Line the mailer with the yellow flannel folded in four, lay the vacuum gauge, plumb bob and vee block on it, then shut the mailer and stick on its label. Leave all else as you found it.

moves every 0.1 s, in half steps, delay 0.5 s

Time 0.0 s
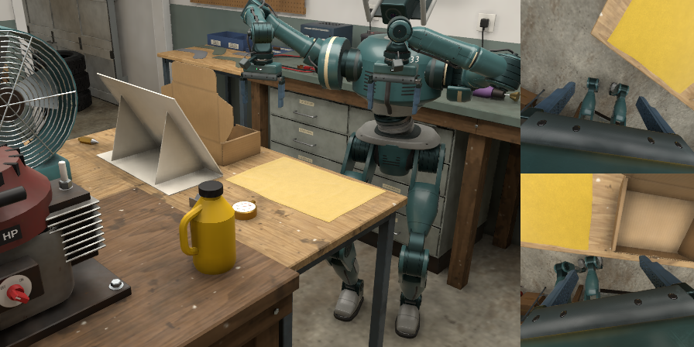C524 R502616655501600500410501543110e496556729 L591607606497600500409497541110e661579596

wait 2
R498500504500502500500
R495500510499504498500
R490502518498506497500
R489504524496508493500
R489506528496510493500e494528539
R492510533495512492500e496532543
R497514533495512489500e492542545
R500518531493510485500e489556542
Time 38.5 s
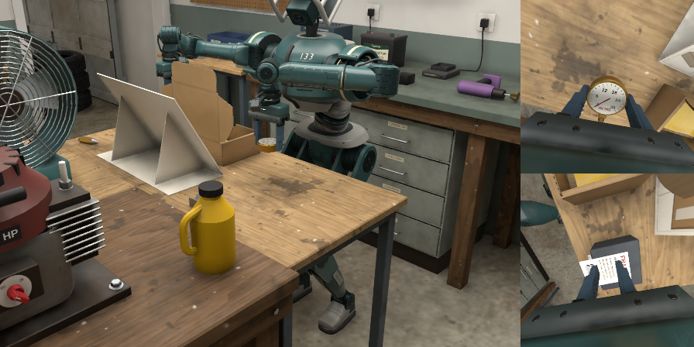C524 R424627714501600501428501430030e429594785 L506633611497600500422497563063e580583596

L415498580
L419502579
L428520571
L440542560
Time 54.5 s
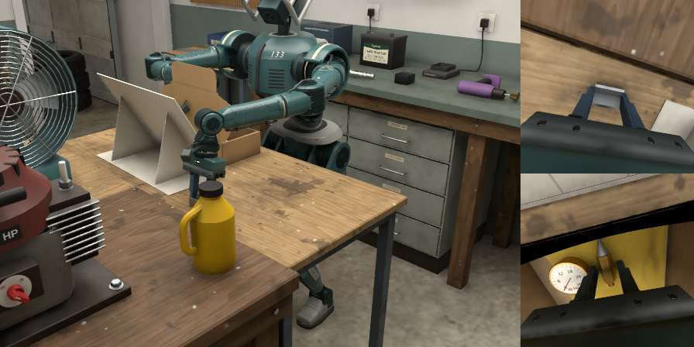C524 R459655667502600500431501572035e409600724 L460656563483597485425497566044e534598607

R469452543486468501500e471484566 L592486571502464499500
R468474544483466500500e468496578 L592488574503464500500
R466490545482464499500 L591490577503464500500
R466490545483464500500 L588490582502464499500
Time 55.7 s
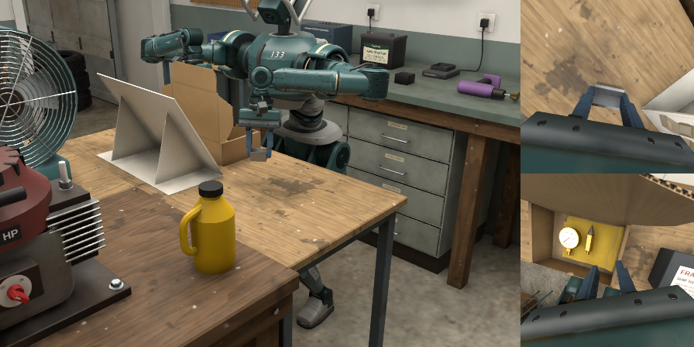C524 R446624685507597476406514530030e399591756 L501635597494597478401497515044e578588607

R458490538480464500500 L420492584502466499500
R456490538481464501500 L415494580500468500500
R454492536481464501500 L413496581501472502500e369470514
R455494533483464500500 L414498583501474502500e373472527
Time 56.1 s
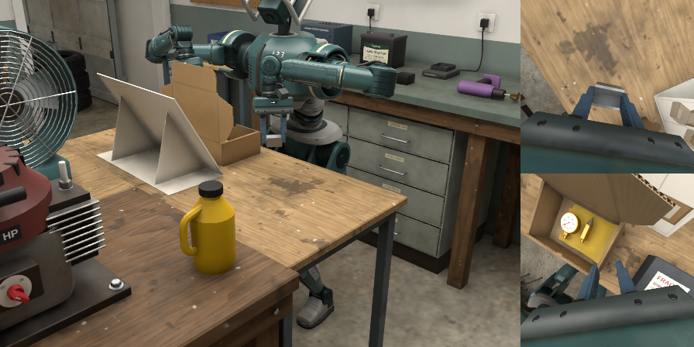C524 R440622695514593467401516503030e400596776 L508632617500597477401497487044e580586608

R452494533483464500500 L416498582500476500500e380476536
R452494533481462501500 L417500583500478500500
R452492533481462501500 L419498582500480503500
R454492532481464501500 L419498582501482502500
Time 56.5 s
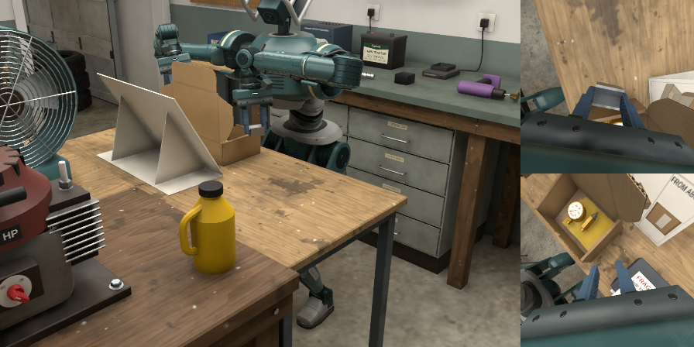C524 R431620703524588459404515475030e406598795 L494630634506597478407498462044e554579606

R461494528486470501500 L418498580501482502500
R471496521488478501500 L418504578500482500500
R484496512493488500500 L425520573500482500500
L439542562501486502500
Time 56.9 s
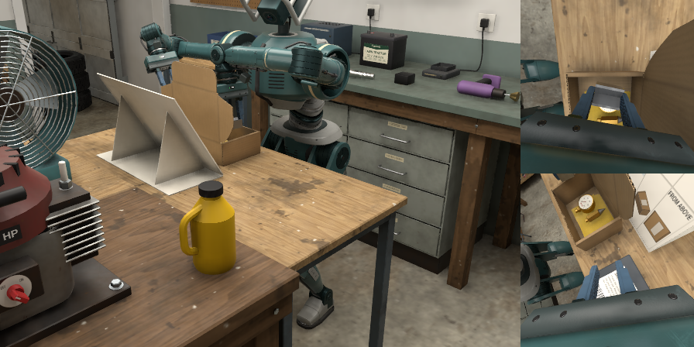C524 R421618710535582455414510449030e411598805 L476630651511597480416498446044e528574613

L461566538500492503500
L482580516500496503500
L494576502
L499560498
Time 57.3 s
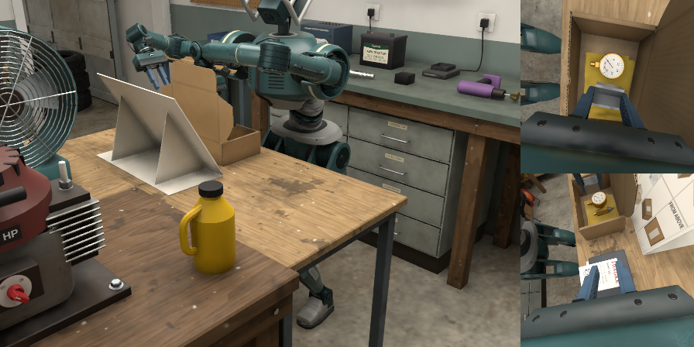C524 R413617716545577455427503431030e413598808 L459630668513597481424498435044e508574626

L500544500
L500530500
L500514500
L502506499500500500514
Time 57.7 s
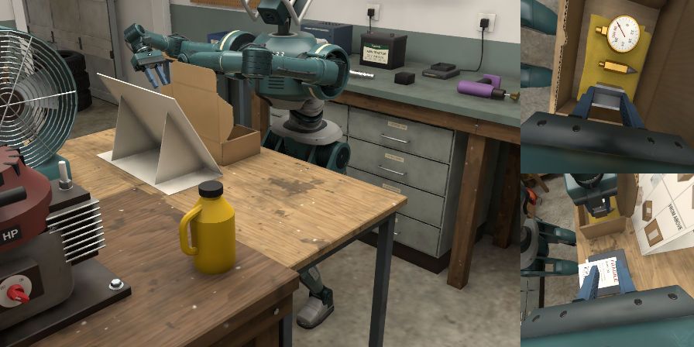C524 R412617717546577455429502430030e413598808 L450643677514597482429497430044e497580635

L502500499500500500510
L500500500500502500500
hold
L500500500
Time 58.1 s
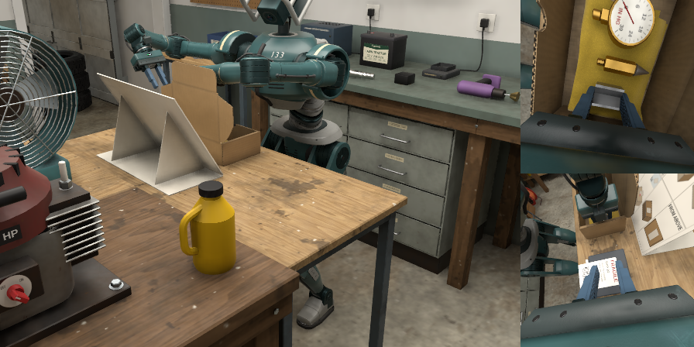C524 R412617717546577455429502430030e413598808 L450654677513597482429497430044e496586634

hold
hold
hold
hold
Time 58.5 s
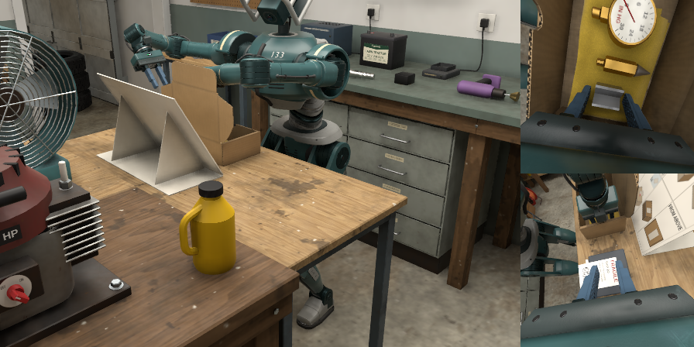C524 R412617717546577455429502430030e413598808 L450654677513598482429497430058e496586634

L500466500
L501430502
L503402500e514444502
L509396496503500500476
L530404480508500507500
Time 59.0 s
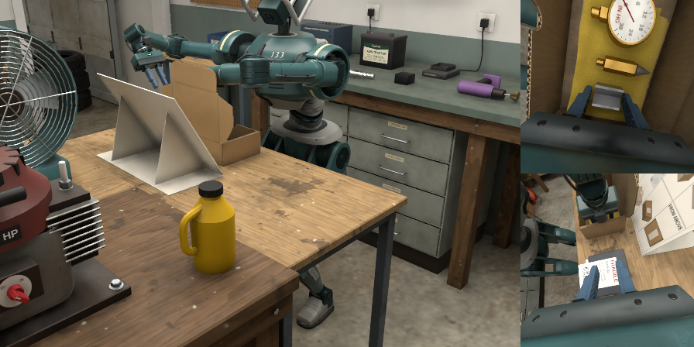C524 R412617717546577455429502430030e413598808 L450654677513598482428497430054e496586634

R500500500 L553424461514500512500
L570452443519498519500
L580474436521500519500
L585484433523500521500
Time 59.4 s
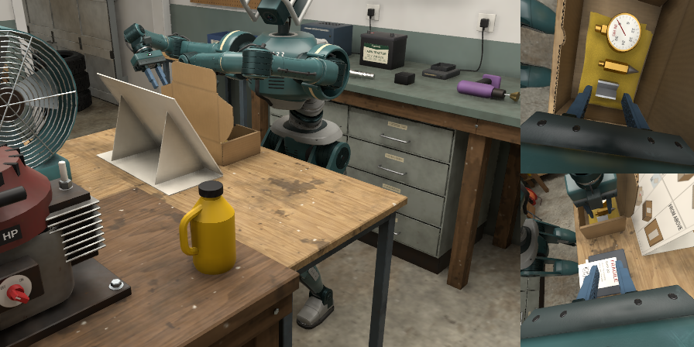C524 R412617717546577455429502430030e413598808 L450639677513598482428497430054e498579634

L583486431523500521500
L582486430523500521500
L581486428523500521500e664542463
L579484425523500521500e669544483
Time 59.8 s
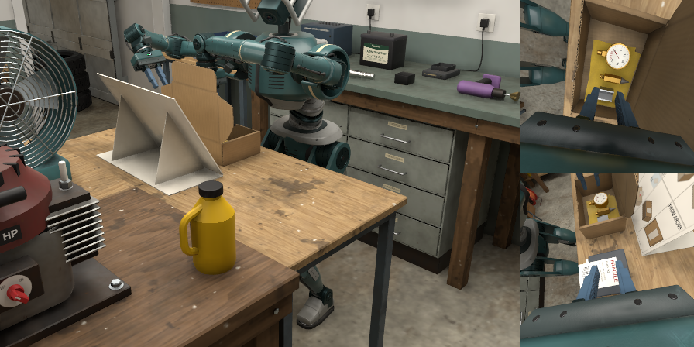C524 R412617717546577455429502430030e413598808 L462625668502600493429497430030e513573623

L573482421523500521500e657544504
L567482416523500521500e646544519
L560482413523498521500e624536530
L549486424519498519500
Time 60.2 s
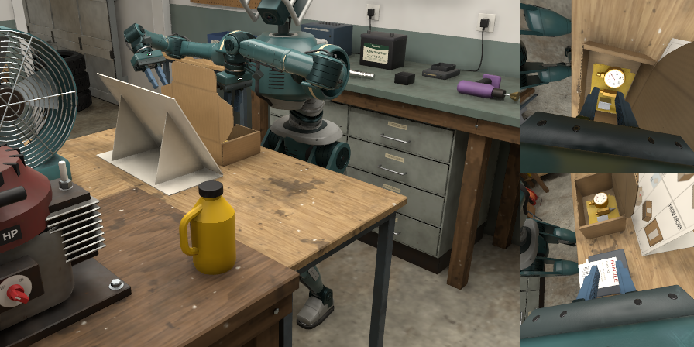C524 R412617717546577455429502430030e413598808 L479621654487599509429497430030e543579607

L535490442514500512500
L517494470508502507500
L506498488
hold
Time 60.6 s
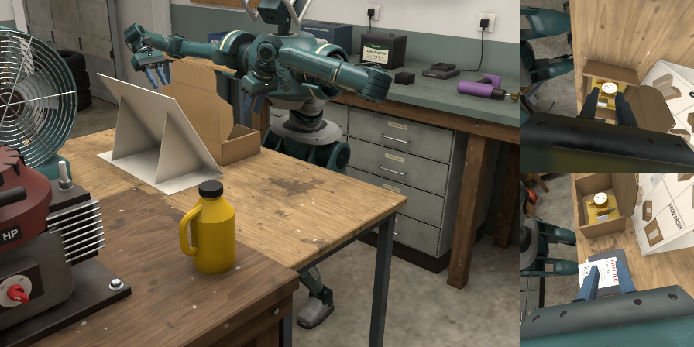C524 R412617717546577455429502430030e413598808 L494617637471592525430497429030e577589607

hold
B499501500
B492504500
B479509500
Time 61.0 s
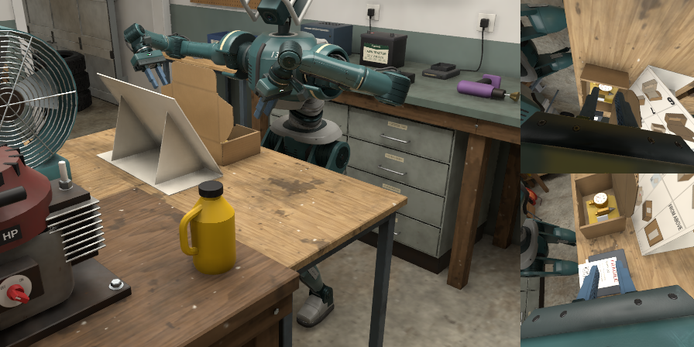C524 R412617717546577455429502430030e413598808 L500615627463587533430497429030e591593612

B464515500
B453520501
B447522501
B447522501
B452520500
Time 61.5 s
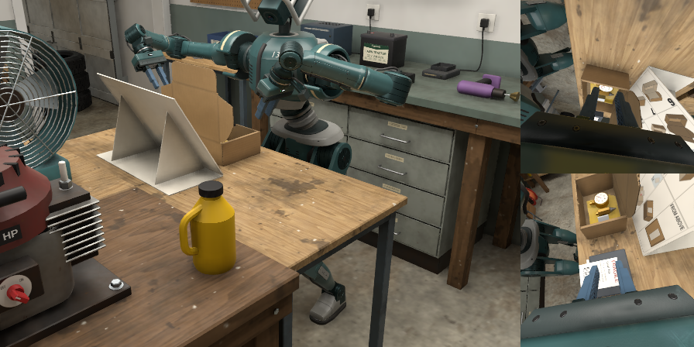C524 R414617717546577455429502430030e414598808 L502616627464587533430498429030e592593612

B463516500
B477510500
hold
hold
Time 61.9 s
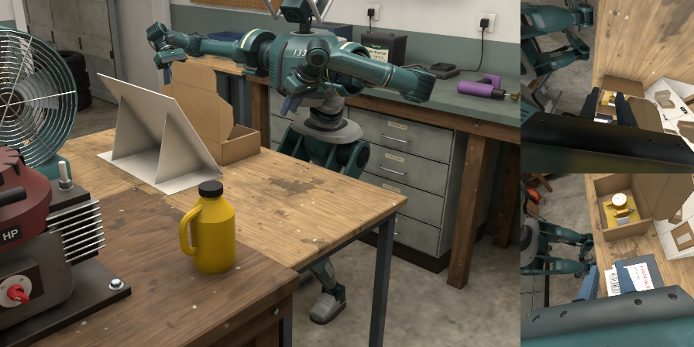C524 R434617725546577455429502430030e432598815 L522615635464587533430497429030e610593619

hold
hold
hold
hold
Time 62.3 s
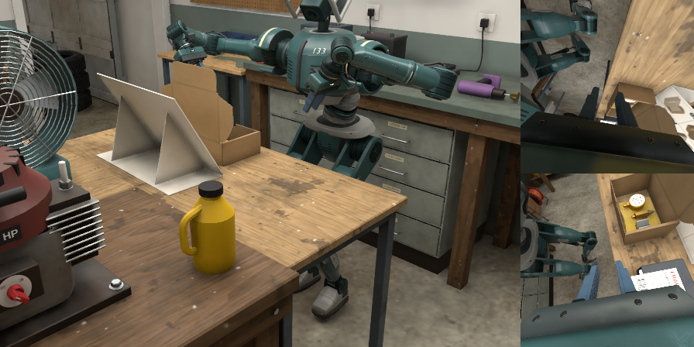C524 R448617731546577455429501430030e449598822 L537615641463587532430497429030e627593626

R480498480 L475498486
R461494457 L446498470
R441494437 L422496455
R432492428 L413494449
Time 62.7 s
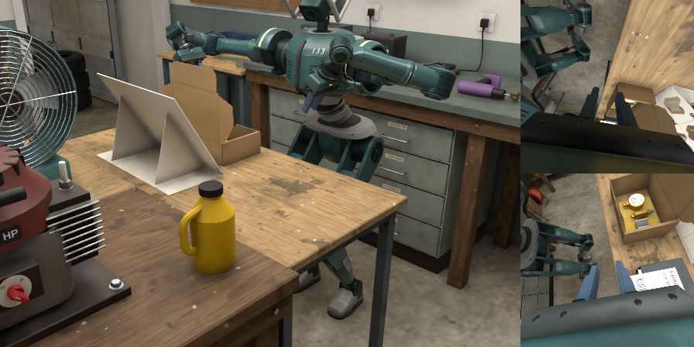C524 R447617731546577455429502430030e448598822 L536615641464587533430497429030e627593626

R429490423 L409492447
R429490420 L407494447
R429490420e474490397 L407494447e407480491
R429490420e479480397 L407492447e403482497
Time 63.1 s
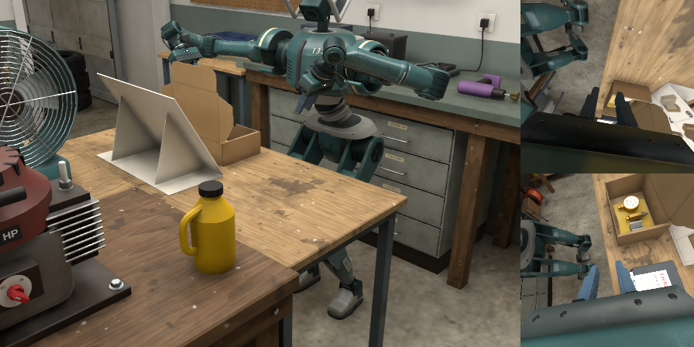C524 R442616725546577455429502430030e445600817 L529615637464587533430498429030e622592624

R433490422 L409490450e401484503
R443494423 L411494456
R466498426 L420498472
R488504432 L429502490
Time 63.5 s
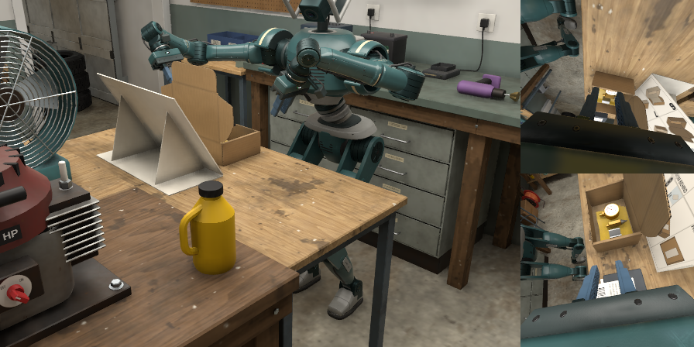C524 R428614709547577456429502430030e437602796 L510614626464587533430498429030e603591619

R511510445 L442508513
R528512457 L454512529
R536512464 L463512534
R532512469500500500470 L469510532500500500470
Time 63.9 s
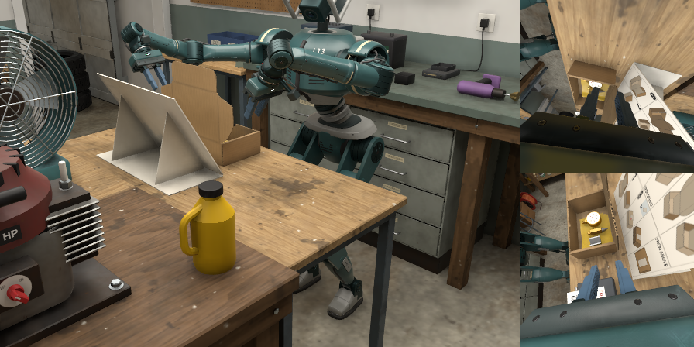C524 R415612693547577456429502430030e434598774 L491612616464587533430498429030e582588619

R519508479 L480508520
R507504492500502500500
R500500500 L500500500498500501500
hold
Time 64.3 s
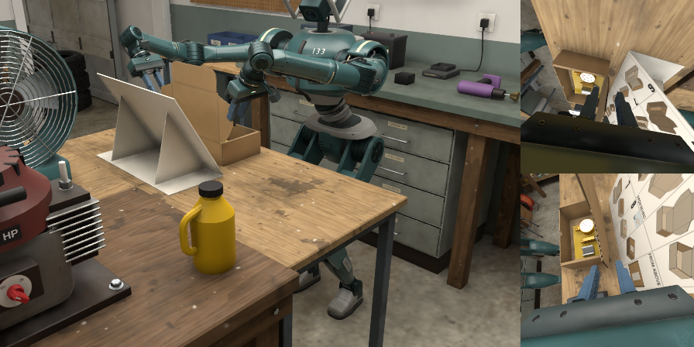C524 R419615681546577455429502430030e435598763 L479615620464587533430498429030e568587622

hold
hold
hold
hold
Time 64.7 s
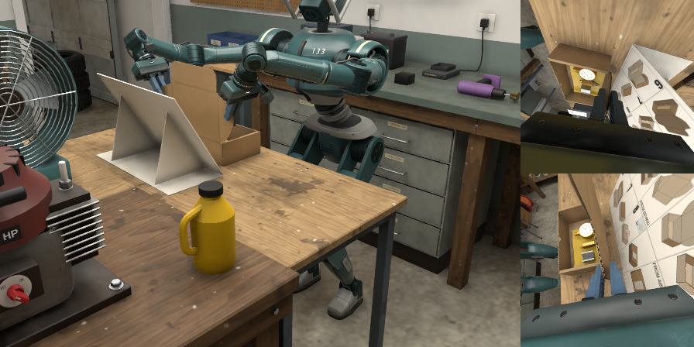C524 R422616678546577455428502430007e435599762 L477616623464587533430498429005e566588623

hold
hold
L498498501
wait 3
R504500502500512500500 L502498503500490500500
R506500505500522500500 L504498509500478500500
R510500507500532500500e494508556 L507498512500468500500
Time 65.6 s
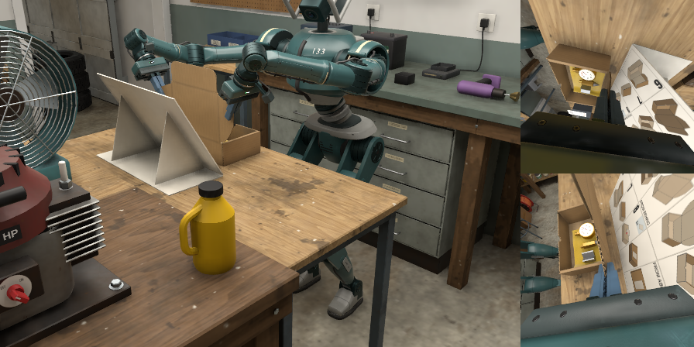C524 R422616678546577456429502430002e435599762 L477616623464587532430497429002e567588623

R513500508500536500500 L507498512500464500500
R515500507500538500500 L508498514501462502500
R515500507500538500500 L506498515501460502500
R514500505500538500500 L505498516502460499500
R514500505500538500500 L505498516502460499500
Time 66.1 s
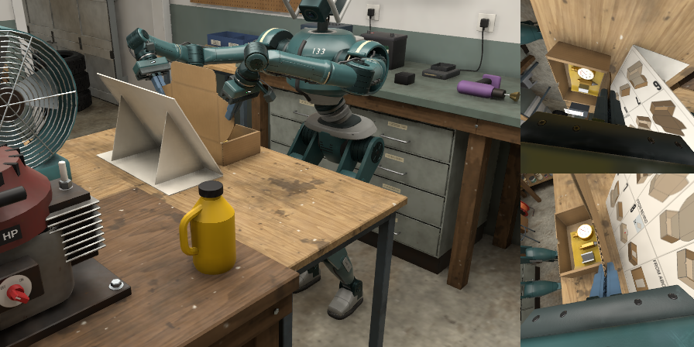C524 R422616679542577452423502436002e435600766 L477616623462588529435497424002e569588622

R515500504502538499500 L505498516502462499500
R516500501502538499500 L502498516500462500500
R514500502500538500500 L500498517500462500500
R516500501500538500500 L500498517500460500500
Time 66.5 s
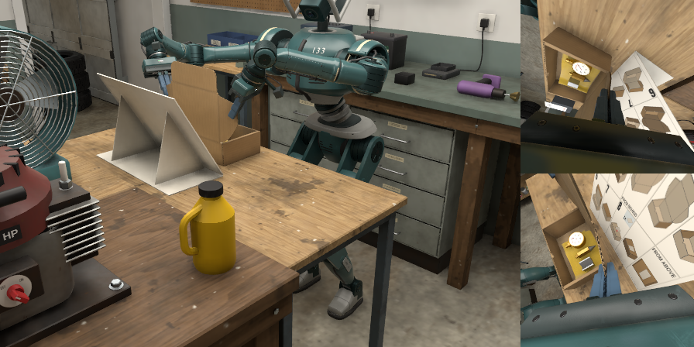C524 R425616680528577442409502459002e434602778 L479616626455587518458497409002e577586620

R514500499502538499500e500488507 L499498516500460500500
R514500499502538499500e499484496 L497498517502462499500
R513500498500538500500e500486493 L496498515500462500500e487474509
R515500497500538500500 L496498515500462500500
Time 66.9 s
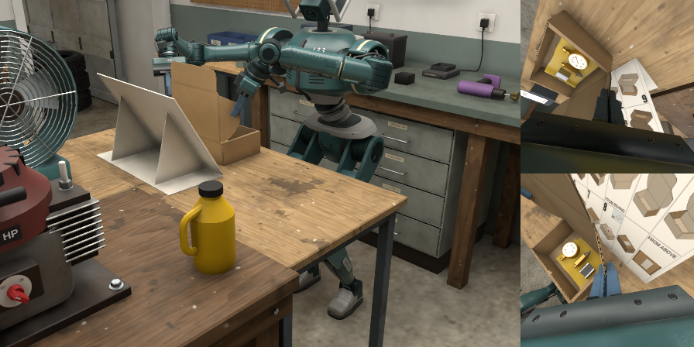C524 R428616681511577437401502486002e434601785 L480616629452587505485497401002e581584620

R514500495500538500500 L495498516500462500500
R514500495502538499500 L495498516500462500500
R514500495500538500500 L493498515500462500500
R515502494498538501500 L492498516500462503500
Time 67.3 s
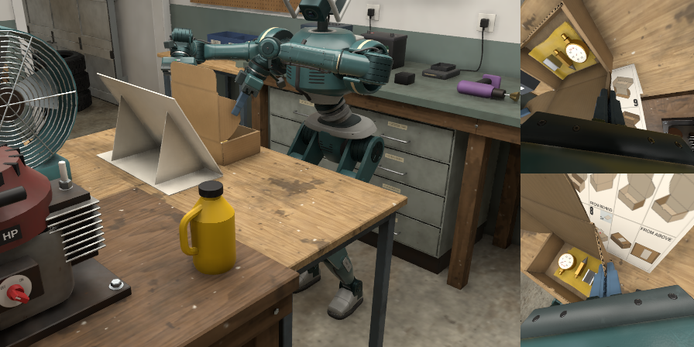C524 R431616681493577436401502514002e435599787 L480616632452587491514497401002e580580621

R516502495497538502500 L495500516498460504500
R518504497494536505500 L496502518495462506500
R520508503487530509500 L500506520489468513500
R522512509480524517500 L507510522484476519500
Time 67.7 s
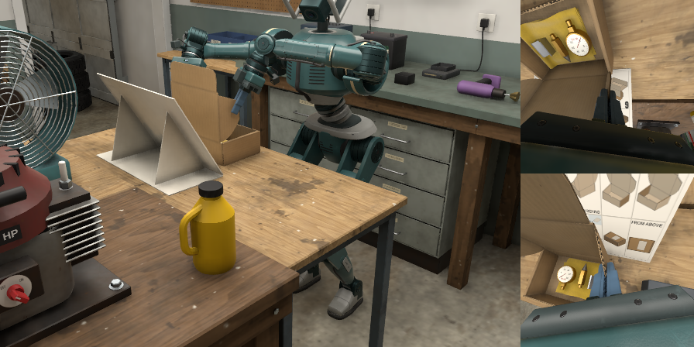C524 R434616680475577441409502541002e434597783 L480616635456587478541497409002e576576623

R522518513477514522500 L514516522479486525500
R521520515473508525500 L517520520476492528500
R517524517473502527500 L519522519473498527500e497502500
R515526517476498528500 L517524517475500526500e493506500
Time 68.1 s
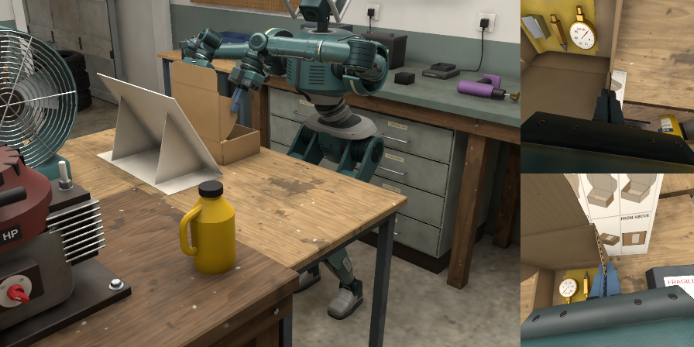C524 R437616679456573449426502567002e434597774 L478616639462585463567497426002e568572627

R515528517476496528500 L518526514473502525500e487514499
R512528516478496528500 L515526514473504525500e482522499
R511524515482498523500 L513522511478506521500e483520500
R508518511487498517500 L509516508485504516500
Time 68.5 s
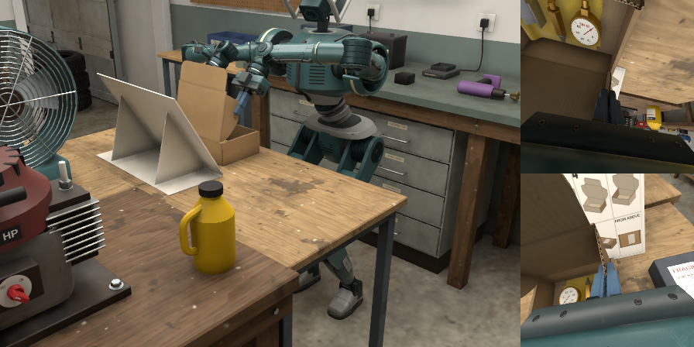C524 R441619681441558443432503573002e434601775 L481619643454572448574499433002e567572627

R504510505494500509500 L505508506492502509500
R501504502 L502504503
R500502500501500502500
hold
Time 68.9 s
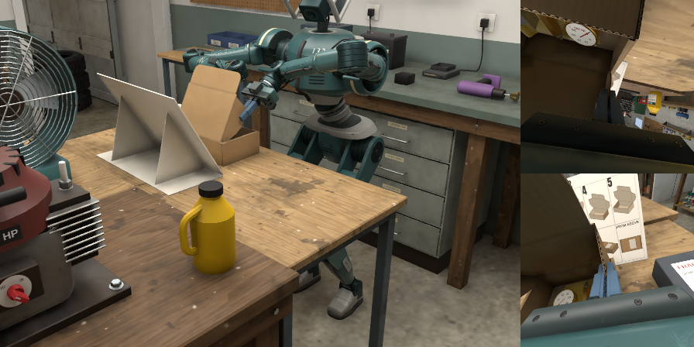C524 R444625685434533433429503571002e435608781 L484624646441550436573498432002e564574627

hold
L501500502502502499520
hold
L500498500
